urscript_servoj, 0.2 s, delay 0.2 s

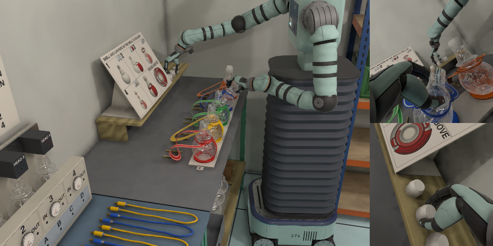R joints 55 28 -40 47 68 -55 14, 653 -209 922, 0 0 -100, 94 33 0, 28, tips 12 18 104, 20 58 105, 5 59 105. L joints -7 21 -45 115 -16 -24 54, 330 -3 909, 42 -50 -76, -75 28 -60, 33, tips 13 -16 104, 20 -61 105, 5 -62 105. Torso joints 359. Base. Camera 397 1649 1596, 9 -88 -47, -100 -8 -5
servoj([0.9636, 0.4946, -0.7020, 0.8186, 1.1873, -0.9584, 0.2504]) # right
rq_move(166) # right
set_thumb([0.012, 0.018, 0.104]) # right
set_index([0.020, 0.058, 0.105]) # right
set_middle([0.005, 0.059, 0.105]) # right
servoj([-0.1248, 0.3690, -0.7920, 2.0110, -0.2869, -0.4263, 0.9350]) # left
rq_move(151) # left
set_thumb([0.013, -0.016, 0.104]) # left
set_index([0.020, -0.061, 0.105]) # left
set_middle([0.005, -0.062, 0.105]) # left
set_torso([0.359])
set_base([0.000, 0.000, 0.0000])

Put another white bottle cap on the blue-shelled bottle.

servoj([0.9648, 0.4915, -0.7021, 0.8111, 1.1886, -0.9561, 0.2455]) # right
rq_move(213) # right
set_thumb([0.014, 0.038, 0.099]) # right
set_index([0.019, 0.049, 0.103]) # right
set_middle([0.005, 0.049, 0.102]) # right
servoj([-0.0349, 0.4405, -0.8107, 2.0361, -0.1199, -0.5229, 1.0554]) # left
rq_move(198) # left
set_thumb([0.014, -0.029, 0.102]) # left
set_index([0.019, -0.055, 0.104]) # left
set_middle([0.005, -0.056, 0.104]) # left
set_base([0.000, 0.000, -0.0001])
